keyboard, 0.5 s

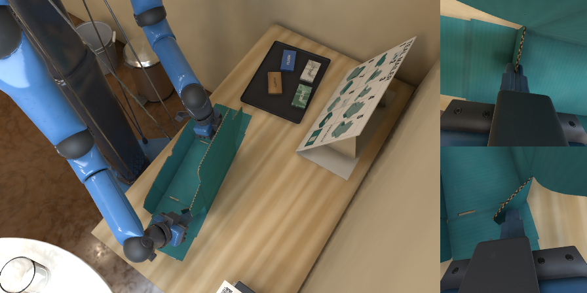R -144 1068 324, 46 70 55, 84 -14 -52, 0. L -56 1061 590, 25 96 -11, -39 -1 -92, 2. Base. Camera 1912, -4 88 47, 100 4 0

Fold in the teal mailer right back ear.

R> a2 r1 w33 k13 e6 l3 L> x2
